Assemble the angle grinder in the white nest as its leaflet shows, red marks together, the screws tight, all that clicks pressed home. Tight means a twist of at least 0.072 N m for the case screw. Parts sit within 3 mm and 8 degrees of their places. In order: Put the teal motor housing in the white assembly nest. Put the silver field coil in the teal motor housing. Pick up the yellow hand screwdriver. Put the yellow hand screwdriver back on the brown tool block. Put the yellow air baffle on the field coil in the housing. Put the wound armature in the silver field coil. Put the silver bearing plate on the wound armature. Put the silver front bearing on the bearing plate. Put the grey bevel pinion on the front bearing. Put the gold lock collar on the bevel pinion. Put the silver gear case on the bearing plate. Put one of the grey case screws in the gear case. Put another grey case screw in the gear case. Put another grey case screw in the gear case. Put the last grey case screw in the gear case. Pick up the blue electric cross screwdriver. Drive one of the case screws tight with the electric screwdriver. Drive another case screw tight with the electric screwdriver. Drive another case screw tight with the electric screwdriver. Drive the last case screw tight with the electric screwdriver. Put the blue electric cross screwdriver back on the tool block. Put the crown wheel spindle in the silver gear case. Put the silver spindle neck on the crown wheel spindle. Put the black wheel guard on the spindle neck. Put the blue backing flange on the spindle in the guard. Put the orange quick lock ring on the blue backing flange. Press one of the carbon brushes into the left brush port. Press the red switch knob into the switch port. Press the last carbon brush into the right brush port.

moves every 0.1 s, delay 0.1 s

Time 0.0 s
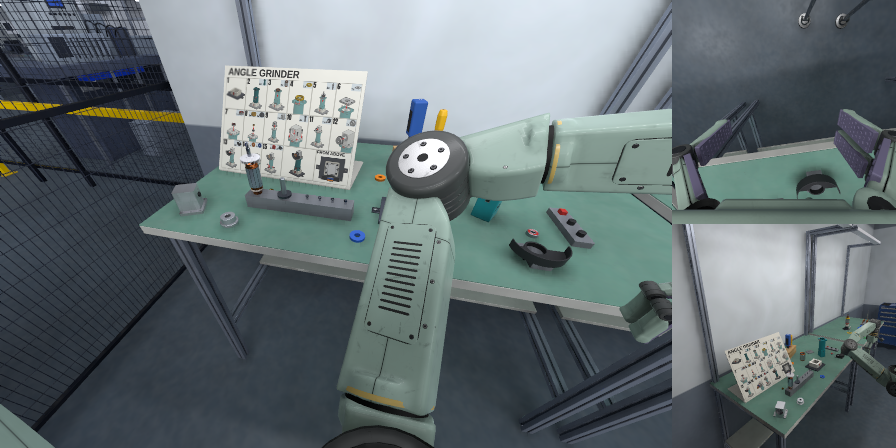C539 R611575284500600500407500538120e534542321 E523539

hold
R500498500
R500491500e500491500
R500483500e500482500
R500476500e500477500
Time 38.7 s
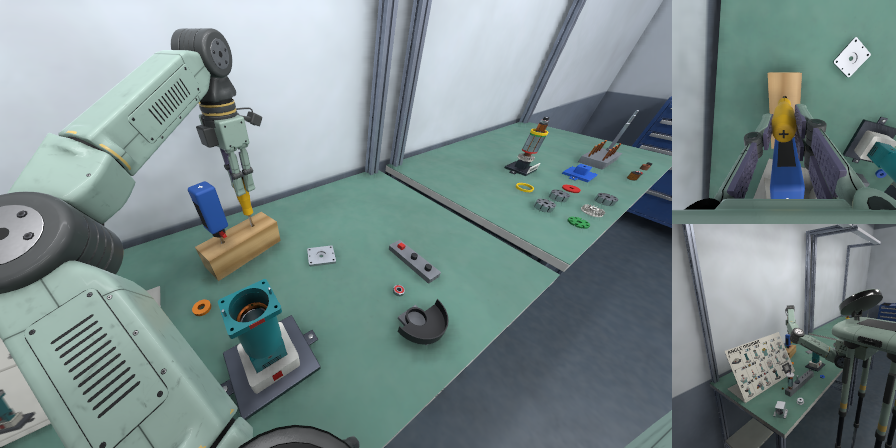C539 R446570373500600500576500435026e432545292 E477539

R500474500
R497475500501500500500
R493477500502500501500e508486498
R485483500504500501500e502489493
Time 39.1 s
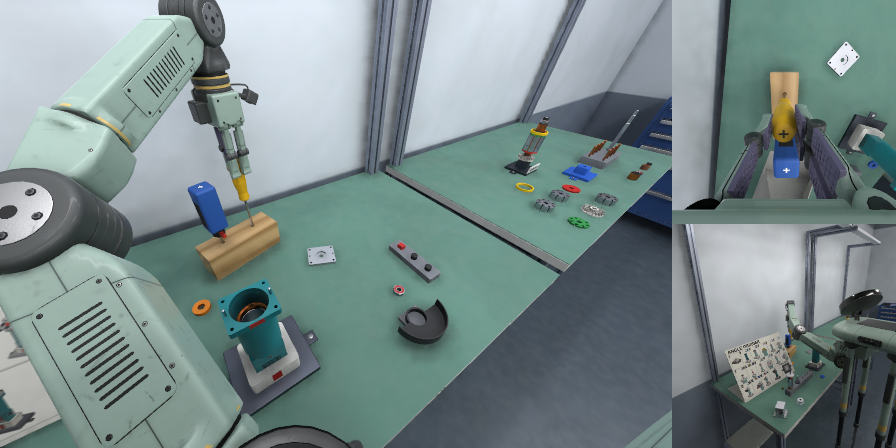C539 R446561373500600500576500435026e435541293 E477539

R478490498505501501500
R473494497505502501500
R472496496505502501500
R473498495505501500500
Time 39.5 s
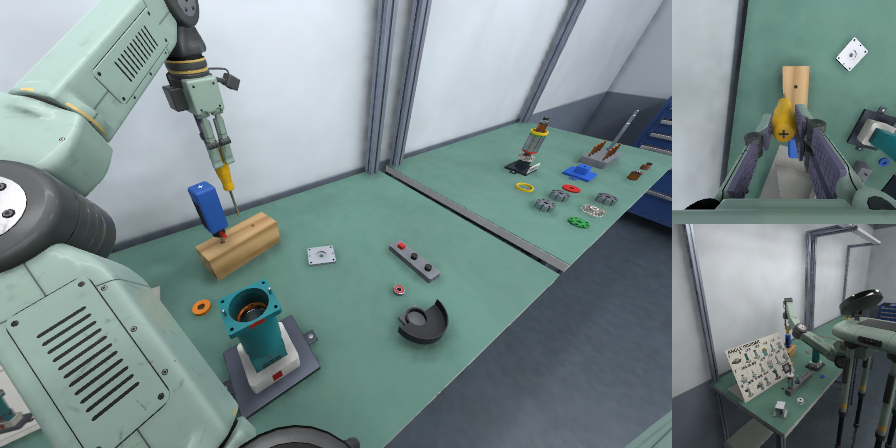C539 R437555372499600507575505434026e434538289 E477539

R472500493504502501500
R469501491504503501500
R464502488504503501500
R457505484503504501500
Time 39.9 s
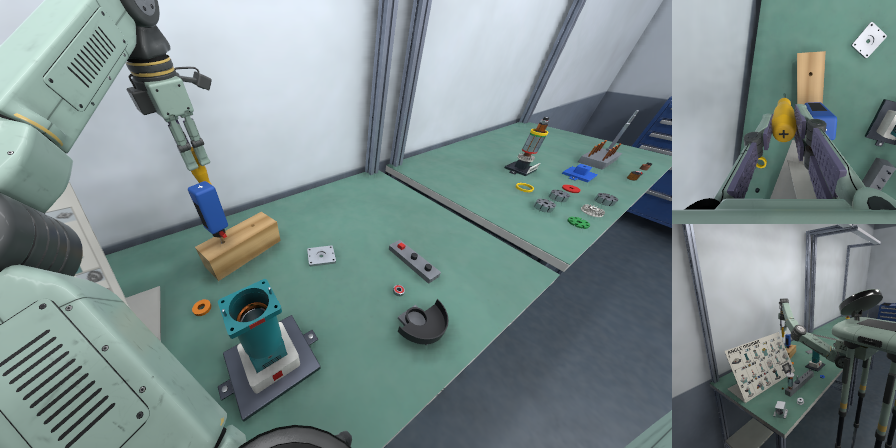C539 R425555369498599513573511432026e429539282 E477539

R451508481502505501500
R448511478500505501500
R449513476499505502500
R450516474498505502500
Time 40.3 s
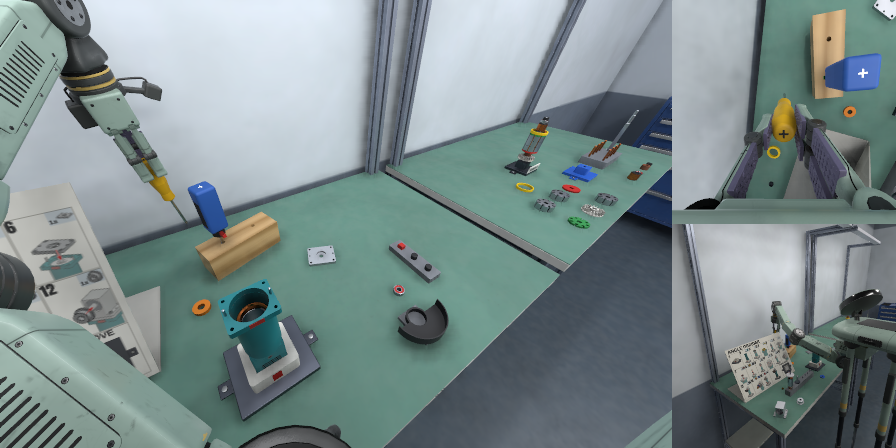C539 R402559359498599516567513427026e421544272 E477539

R450517472497505502500
R450517472495505502500
R450517473495505503500
R453515475495504504500
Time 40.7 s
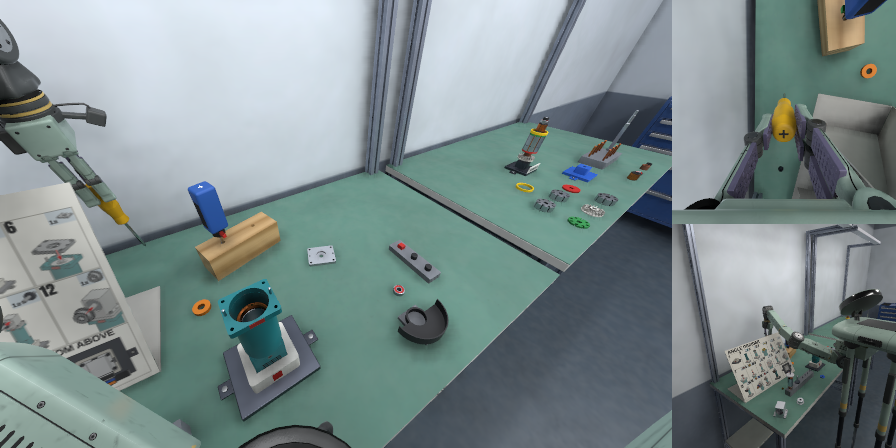C539 R383565349497599512562512422026e419546269 E477539

R456512478495503504500
R462509482495503504500
R470506487497502504500
R481503492498501503500
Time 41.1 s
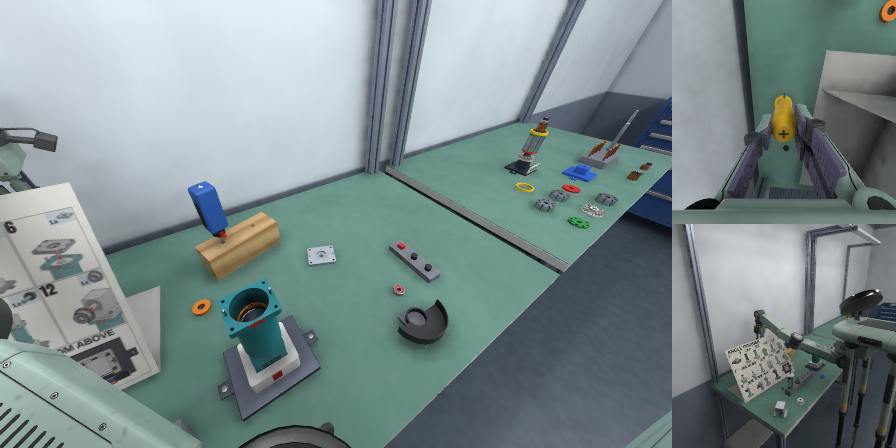C539 R364571338493600505557508418026e419548271 E477539

R493500497
R499499500
hold
hold
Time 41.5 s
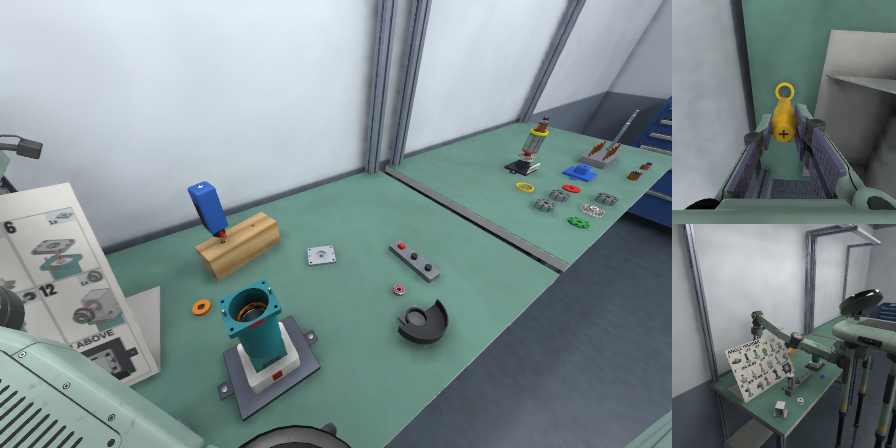C539 R359572336491600504556508417026e419548272 E477539

R501501501
R502503502
R503504502
R503504502
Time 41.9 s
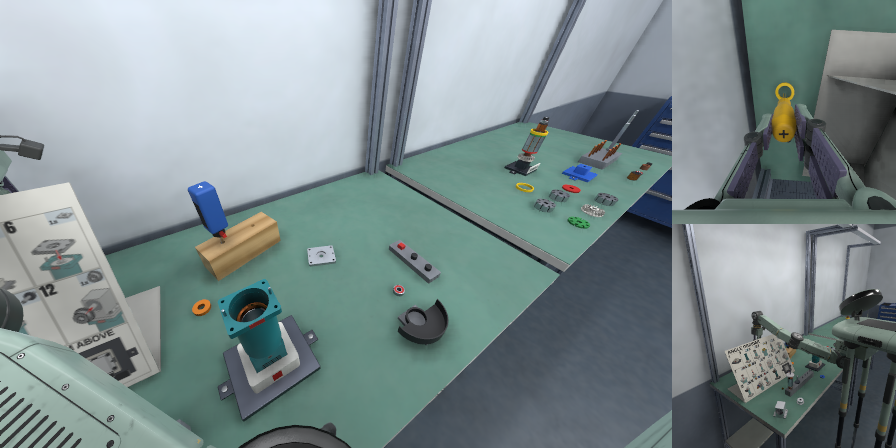C539 R359573336491599504556508417026e419548272 E477539

R503504502
R503505502
R503505502
R502505501
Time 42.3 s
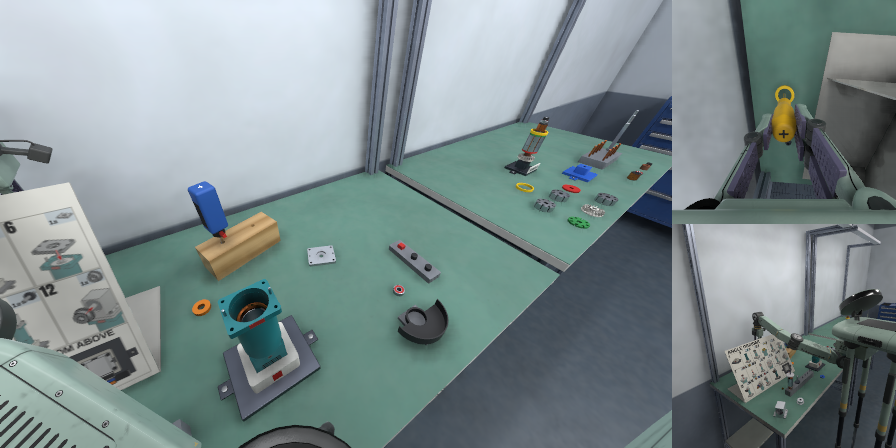C539 R360575337491599504556508417026e418549270 E477539

R501505500
R500505500
R500504501
R500504500
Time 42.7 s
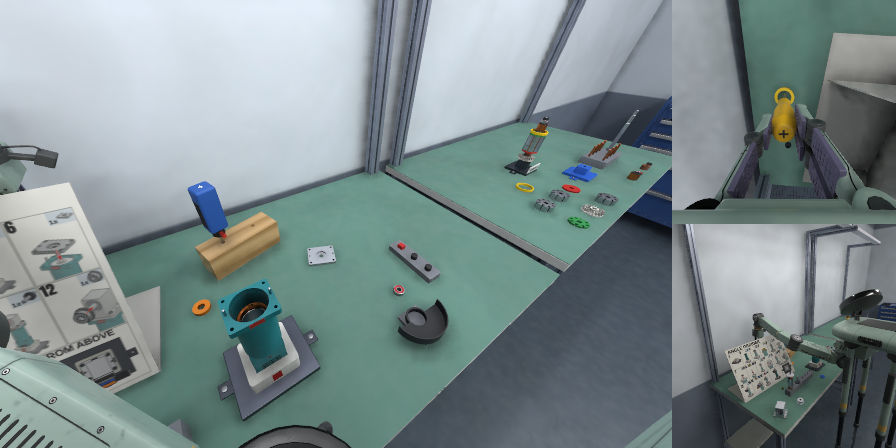C539 R361577337491600504556508417026e417551269 E477539

R500504500
R500505500
R500505500
R500500500
